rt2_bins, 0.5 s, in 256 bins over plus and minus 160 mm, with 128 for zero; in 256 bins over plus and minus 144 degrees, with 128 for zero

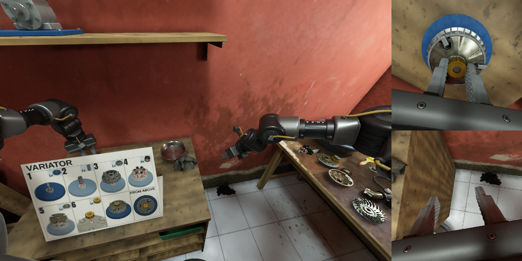R 607 -94 103, 39 31 -87, 63 -78 0, 55. L 511 630 78, 0 0 -100, -68 73 0, 26. Base. Camera 135 13 624, 77 11 -63, 14 -99 0

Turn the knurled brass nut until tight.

0 128 128 128 128 128 128 127 129 128 128 128 128 71 255 128 128 128
